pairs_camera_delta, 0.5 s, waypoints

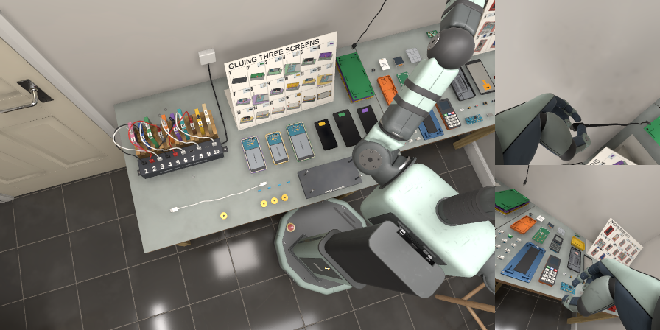R 883 -130 1146, -17 25 95, 11 -96 27, 11, tips 12 23 104, 13 56 105, 5 36 62, -8 34 55. L 440 -550 985, -21 34 91, 43 87 -23, 1, tips 14 -28 90, 15 -48 91, 5 -36 57, -8 -35 50. Base. Camera 1253, 2 -26 -96

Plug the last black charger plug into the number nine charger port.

R: position x=+19 y=+54 z=-22 rotation rx=-0.4 ry=+2.8 rz=+2.8 grip=+1 thumb thumb_x=+0 thumb_y=+0 thumb_z=+0 index index_x=+0 index_y=+0 index_z=+0 middle middle_x=+0 middle_y=+0 middle_z=+1 ring ring_x=+0 ring_y=-1 ring_z=+0 | L: position x=+25 y=+31 z=-8 rotation rx=-0.4 ry=+3.1 rz=+11.9 grip=-1 thumb thumb_x=+0 thumb_y=-1 thumb_z=+0 index index_x=+0 index_y=+1 index_z=-1 middle middle_x=+0 middle_y=+0 middle_z=+0 ring ring_x=+0 ring_y=+0 ring_z=+0 | base forward=+0 left=+0 turn_left=+0.0
